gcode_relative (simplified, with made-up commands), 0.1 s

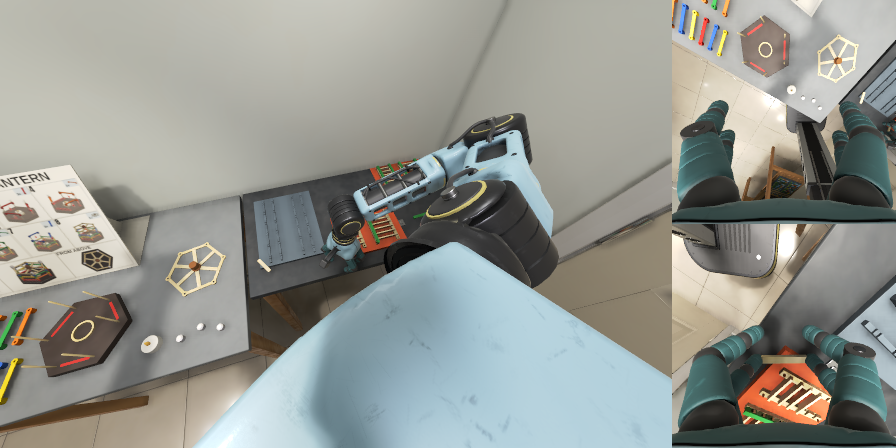R 279 -267 822, 1 0 -100, 99 13 1, 39, tips 19 -28 130, 19 27 130, -19 32 131, -19 -33 131. L 533 249 1180, 0 0 -100, 0 -100 0, 112, tips 19 66 131, 19 -66 131, -19 -66 131, -19 66 131. Base. Head -47 57. Camera 102 -52 1431, 38 -40 -84, -73 -69 0

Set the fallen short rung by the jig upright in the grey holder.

T1 G91 G1 X0.0 Y0.0 Z2.0 A0.0 B0.0 C0.0 S38.0
